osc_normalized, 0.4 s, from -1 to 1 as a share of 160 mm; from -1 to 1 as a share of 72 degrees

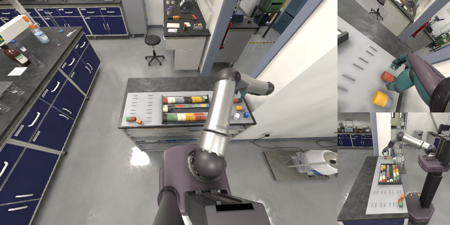R 555 -416 95, -1 1 -100, 100 0 -1, 49, tips 15 14 124, 23 79 125, 6 79 125, -10 40 66, -22 39 60. Base. Camera 11 149 797, 51 -2 -86, -4 -100 0

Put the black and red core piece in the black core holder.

[0.024, -0.181, -0.088, 0.000, 0.000, 0.000, -0.03, 0.000, 0.000, 0.000, 0.000, 0.000, 0.000, 0.000, 0.000, 0.000, 0.000, 0.000, 0.000, 0.000, 0.000, 0.000, 0.000, 0.000, 0.000]
